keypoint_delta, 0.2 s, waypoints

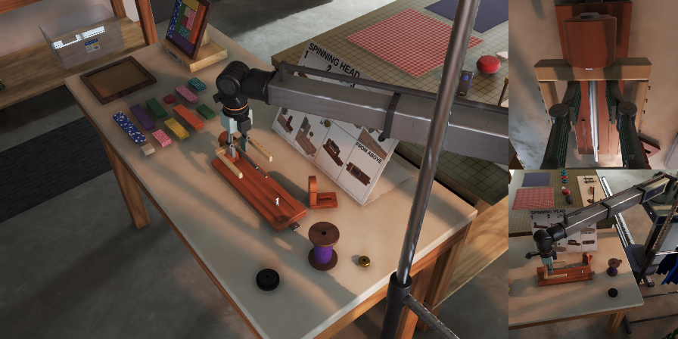R -109 910 1024, -5 100 0, 82 4 58, 28. Camera 1011, -5 70 72, 100 7 0

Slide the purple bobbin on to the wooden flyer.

R501478499495500497504500502
